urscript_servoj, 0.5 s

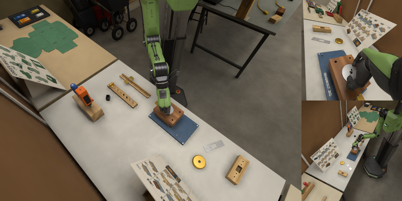R joints 2 -3 103 -66 12, 509 -120 88, 5 18 -98, 99 -17 2, 22, tips 16 21 113, 16 72 113, 6 44 71, -10 40 63. Torso joints 872. Base. Camera 901 -270 806, -54 8 -84, 13 99 1
servoj([0.0394, -0.0561, 1.8010, -1.1526, 0.2147])
rq_move(198)
set_thumb([0.016, 0.021, 0.113])
set_index([0.016, 0.072, 0.113])
set_middle([0.006, 0.044, 0.071])
set_ring([-0.010, 0.040, 0.063])
set_torso([0.872])
set_base([0.000, 0.000, 0.0000])

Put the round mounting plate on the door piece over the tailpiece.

servoj([0.0376, -0.0555, 1.7894, -1.1400, 0.2148])
rq_move(142)
set_thumb([0.014, 0.006, 0.111])
set_index([0.015, 0.082, 0.113])
set_middle([0.006, 0.044, 0.074])
set_ring([-0.010, 0.040, 0.066])
set_base([0.000, 0.000, 0.0001])
